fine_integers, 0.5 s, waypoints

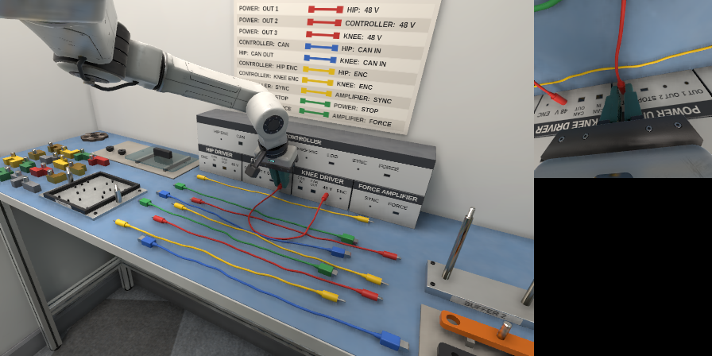R 890 86 47, 45 0 -89, 0 100 -1, 12. Base. Camera 218 -197 407, 81 39 -44, 46 -89 4
89030,8571,4718,-50,26698,-67,1165,0,0,0

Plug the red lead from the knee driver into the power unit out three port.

89394,9125,5353,-48,26589,-82,0,-5,7,3
